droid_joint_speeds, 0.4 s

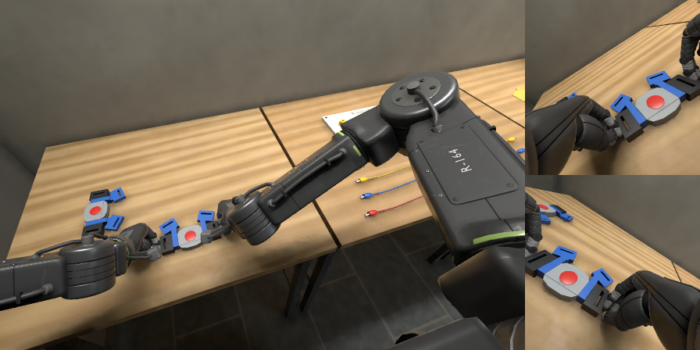R joints 92 27 -124 121 29 -62 122, 449 -27 815, -1 21 -98, 100 2 0, 3, tips 13 31 105, 19 47 105, 5 48 105, -9 34 55, -18 33 50. L joints 84 52 -117 128 23 -60 108, 444 132 814, 1 -21 -98, -100 -4 0, 0, tips 13 -45 100, 19 -41 103, 4 -36 99, -8 -34 55, -17 -33 50. Torso joints 680. Base. Camera 129 -22 1349, 64 -20 -74, -29 -96 0

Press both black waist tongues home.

[-0.01, -0.02, 0.01, -0.01, 0.01, -0.01, 0.00, 0.93, 0.000, 0.000, 0.000, 0.003, 0.003, 0.000, 0.000, 0.000, 0.000, 0.000, 0.000, 0.000, 0.000, 0.000, 0.000, -0.01, -0.03, 0.01, -0.01, 0.00, -0.02, 0.01, 0.95, 0.000, 0.000, 0.000, 0.000, 0.000, 0.000, 0.000, 0.000, 0.000, 0.000, 0.000, 0.000, 0.000, 0.000, 0.000, 0.000, 0.000, 0.000, 0.000]
